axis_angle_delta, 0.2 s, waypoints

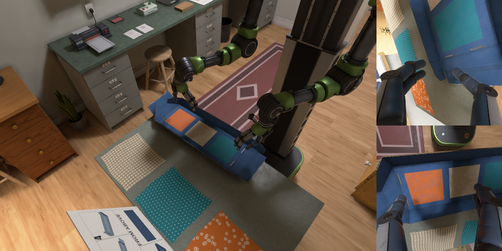R 483 -316 124, -2 19 -98, -8 98 19, 126, tips 0 -75 145, 12 74 146, -12 74 146. L 483 62 117, 55 -25 -80, -73 33 -61, 52, tips 0 35 145, 12 -34 147, -12 -34 147. Base. Camera 1009 341 950, -40 -50 -77, -72 69 -7

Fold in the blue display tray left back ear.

right position: 1.2 1.9 -1.1; rotation: 1.00 -0.07 0.00 0.9; thumb: 0.0 0.1 0.1; index: 0.0 -0.1 0.0; middle: 0.0 -0.1 0.0
left position: 2.3 0.8 -0.3; rotation: -0.04 -0.04 -1.00 11.5; gripper: 5.3; thumb: 0.0 0.0 0.0; index: 0.0 0.0 0.0; middle: 0.0 0.0 0.0
base: 0.0 0.0 0.0
